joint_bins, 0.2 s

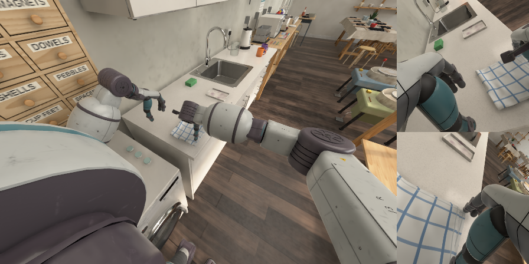R joints 81 -6 -97 87 -144 94 -82, 574 312 938, -1 -7 -100, 100 -6 0, 119, tips 21 -12 152, 30 127 155, 6 128 155. L joints -3 42 37 130 51 -93 14, 442 522 1073, 0 -6 -100, -99 -15 1, 68, tips 21 -14 153, 30 -102 154, 6 -102 154. Torso joints 557. Head 33 49. Camera 110 43 1534, 55 36 -75, 54 -84 0

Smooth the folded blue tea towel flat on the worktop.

127 128 128 128 128 127 128 254 128 128 128 128 128 128 128 128 128 128 128 128 128 128 128 128 145 128 128 128 128 128 128 128 128 128 128 128 128
